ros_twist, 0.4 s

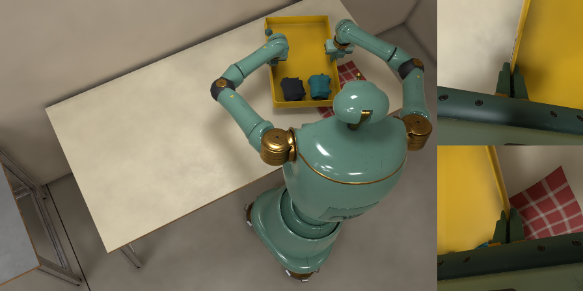R 557 -132 889, 0 0 -100, -7 -100 0, 3. L 573 144 890, 25 -2 -97, -7 -100 0, 3. Base. Camera -480 561 2679, 36 -8 -93, -13 -99 3

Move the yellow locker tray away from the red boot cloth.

right_twist: {linear: {x: -0.104, y: 0.176, z: 0.000}, angular: {x: 0.00, y: 0.00, z: 0.00}}
right_gripper: {position: 0.000}
left_twist: {linear: {x: -0.103, y: 0.180, z: -0.002}, angular: {x: 0.00, y: 0.00, z: 0.00}}
left_gripper: {position: 0.000}
cmd_vel: {linear: {x: 0.000, y: 0.000}, angular: {z: 0.000}}
